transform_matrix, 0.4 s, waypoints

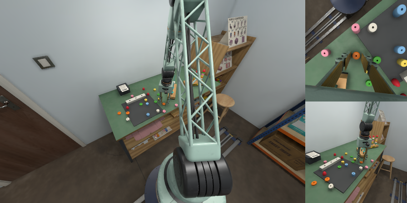R 587 -314 29, -1 0 -100, 71 70 0, 45. Camera 48 167 785, 59 -37 -72, -54 -84 0
matrix: -0.705 0.709 -0.006 0.587 0.709 0.705 0.001 -0.314 0.005 -0.003 -1.000 0.029; gripper: 0.045

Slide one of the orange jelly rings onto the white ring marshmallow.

matrix: -0.705 0.709 -0.001 0.588 0.709 0.705 -0.002 -0.316 -0.001 -0.003 -1.000 0.024
